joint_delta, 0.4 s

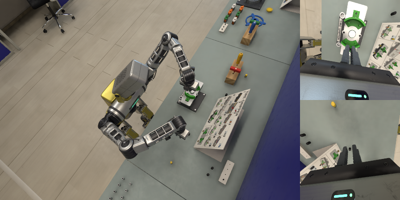R joints 120 14 -101 76 -61 94 156, 463 -31 177, 0 0 -100, -100 9 0, 16. L joints -20 138 38 109 -53 91 131, 370 274 203, 0 18 -98, 100 0 0, 6. Torso joints 301. Base. Camera 636 -338 1316, -36 32 -88, 82 55 -13

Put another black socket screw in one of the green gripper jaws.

R500501500501500499500500 L395498595556427467482494 B500500500
